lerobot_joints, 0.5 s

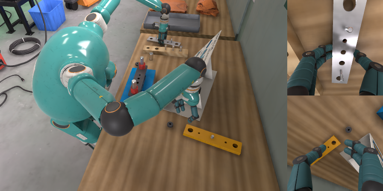R joints 116 87 -78 103 106 -94 -74, 491 -321 145, 1 0 -100, -43 91 0, 45, tips 0 -32 146, 12 31 147, -12 30 147. L joints 128 94 -122 93 -70 68 80, 485 454 17, -2 -3 -100, 44 90 -3, 49, tips 0 53 145, 12 -12 147, -12 -12 147. Torso joints 407. Base. Camera 310 -838 784, 2 70 -71, 100 -4 -1
{"right_j1.pos": 115.7, "right_j2.pos": 87.5, "right_j3.pos": -78.3, "right_j4.pos": 102.5, "right_j5.pos": 106.1, "right_j6.pos": -93.6, "right_j7.pos": -73.6, "right_grip.pos": 36, "right_thumb_x.pos": 0.0, "right_thumb_y.pos": -31.6, "right_thumb_z.pos": 145.7, "right_index_x.pos": 11.5, "right_index_y.pos": 30.8, "right_index_z.pos": 146.5, "right_middle_x.pos": -11.5, "right_middle_y.pos": 30.4, "right_middle_z.pos": 146.9, "left_j1.pos": 127.6, "left_j2.pos": 93.9, "left_j3.pos": -122.0, "left_j4.pos": 93.4, "left_j5.pos": -69.6, "left_j6.pos": 67.5, "left_j7.pos": 79.6, "left_grip.pos": 39, "left_thumb_x.pos": 0.0, "left_thumb_y.pos": 53.5, "left_thumb_z.pos": 144.7, "left_index_x.pos": 11.5, "left_index_y.pos": -12.4, "left_index_z.pos": 147.0, "left_middle_x.pos": -11.5, "left_middle_y.pos": -12.1, "left_middle_z.pos": 147.0, "t1.pos": 407.2, "forward.pos": 0.0, "left.pos": 0.0, "turn_left.pos": 0.0}

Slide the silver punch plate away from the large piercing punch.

{"right_j1.pos": 124.4, "right_j2.pos": 84.7, "right_j3.pos": -73.9, "right_j4.pos": 93.5, "right_j5.pos": 110.2, "right_j6.pos": -106.9, "right_j7.pos": -75.2, "right_grip.pos": 36, "right_thumb_x.pos": 0.0, "right_thumb_y.pos": -31.6, "right_thumb_z.pos": 145.7, "right_index_x.pos": 11.5, "right_index_y.pos": 31.5, "right_index_z.pos": 146.5, "right_middle_x.pos": -11.5, "right_middle_y.pos": 30.5, "right_middle_z.pos": 146.8, "left_j1.pos": 127.9, "left_j2.pos": 94.0, "left_j3.pos": -122.1, "left_j4.pos": 93.5, "left_j5.pos": -70.0, "left_j6.pos": 67.8, "left_j7.pos": 79.9, "left_grip.pos": 66, "left_thumb_x.pos": 0.0, "left_thumb_y.pos": 68.4, "left_thumb_z.pos": 144.7, "left_index_x.pos": 11.5, "left_index_y.pos": -42.1, "left_index_z.pos": 146.7, "left_middle_x.pos": -11.5, "left_middle_y.pos": -42.9, "left_middle_z.pos": 146.3, "t1.pos": 407.0, "forward.pos": 0.1, "left.pos": -0.1, "turn_left.pos": 0.0}
